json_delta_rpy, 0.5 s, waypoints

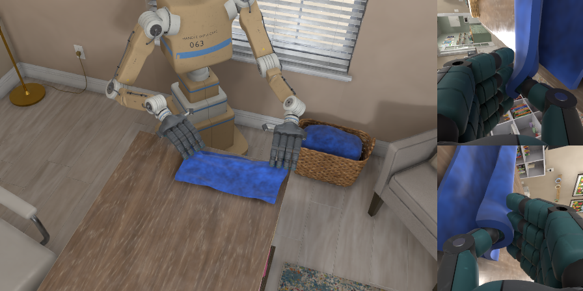R 641 -319 865, 93 21 -29, 32 -13 94, 0, tips 0 -16 180, 43 5 183, 14 5 183, -14 5 183, -43 5 183. L 880 -28 870, 70 -62 -34, -25 23 -94, 0, tips 0 16 180, 43 -5 183, 14 -5 183, -14 -5 183, -43 -5 183. Camera 1728 -751 2145, -61 31 -73, 45 89 0

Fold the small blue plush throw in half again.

{"right": {"position": {"x": -7.1, "y": 6.1, "z": -7.0}, "rotation": {"roll": -0.6, "pitch": 3.0, "yaw": -0.1}, "thumb": {"thumb_x": 0.0, "thumb_y": 25.5, "thumb_z": -12.3}, "index": {"index_x": 0.0, "index_y": -10.8, "index_z": -5.1}, "middle": {"middle_x": 0.0, "middle_y": -10.8, "middle_z": -5.1}, "ring": {"ring_x": 0.0, "ring_y": -10.9, "ring_z": -5.1}, "little": {"little_x": 0.0, "little_y": -10.8, "little_z": -5.1}}, "left": {"position": {"x": -7.3, "y": 8.1, "z": -11.8}, "rotation": {"roll": 1.4, "pitch": 2.1, "yaw": -2.0}, "thumb": {"thumb_x": 0.0, "thumb_y": -26.1, "thumb_z": -12.9}, "index": {"index_x": 0.0, "index_y": 9.9, "index_z": -4.5}, "middle": {"middle_x": 0.0, "middle_y": 10.0, "middle_z": -4.5}, "ring": {"ring_x": 0.0, "ring_y": 10.0, "ring_z": -4.5}, "little": {"little_x": 0.0, "little_y": 9.9, "little_z": -4.5}}}
